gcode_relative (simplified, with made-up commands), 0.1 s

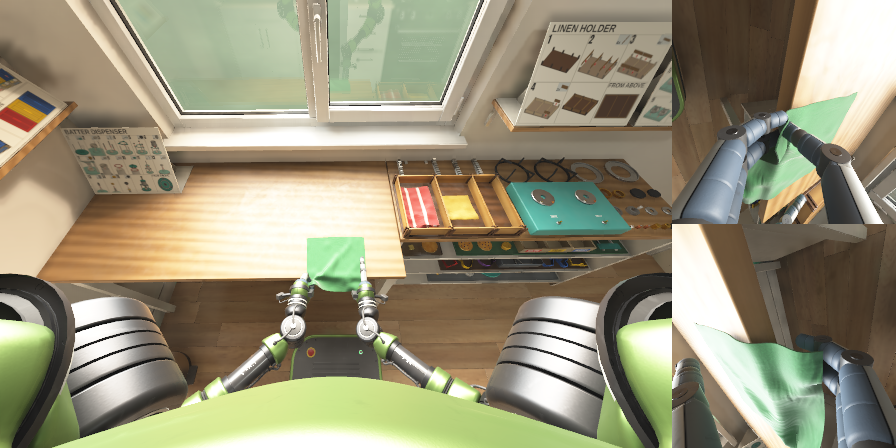R 378 -90 757, 64 11 -76, -77 12 -63, 101, tips 0 -97 132, 12 21 147, -12 21 147. L 366 102 802, 59 -12 -80, 81 10 58, 0, tips 0 3 145, 12 -5 147, -12 -5 146. Base. Head 0 58. Camera 99 0 1646, 53 0 -85, 0 -100 0

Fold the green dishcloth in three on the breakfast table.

T1 G91 G1 X-2.2 Y-0.8 Z4.2 A0.0 B0.4 C0.1 S100.8
